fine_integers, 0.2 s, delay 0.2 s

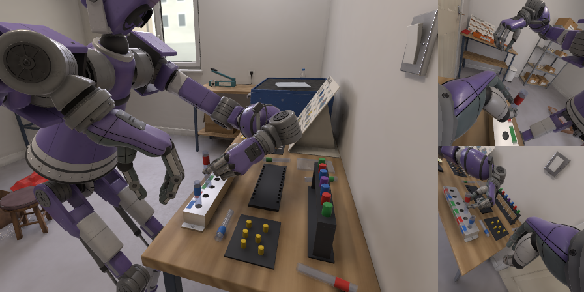R 376 -286 984, 0 0 -100, 87 50 0, 19, tips 15 30 125, 21 64 125, 4 64 125, -12 64 122. L 384 -60 912, -84 0 -54, 1 100 -1, 4, tips 15 -33 124, 16 -59 125, 7 -45 63, -10 -43 56. Base. Camera 588 -564 1190, -31 88 -37, 95 32 -2
37649,-28636,98386,15720,27160,29,1905,1535,2966,12452,2098,6377,12545,404,6366,12497,-1244,6446,12177,38353,-5973,91160,-133,-21423,54,421,1495,-3262,12404,1575,-5870,12512,668,-4496,6266,-1016,-4252,5592,0,0,0

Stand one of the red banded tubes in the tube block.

37628,-28606,98410,15718,27163,47,1948,1546,2933,12459,2097,6372,12523,406,6385,12505,-1247,6439,12180,38094,-7442,89942,-139,-20667,78,0,1618,-4637,11991,1801,-4502,12030,665,-4495,6253,-1014,-4256,5584,4,4,0
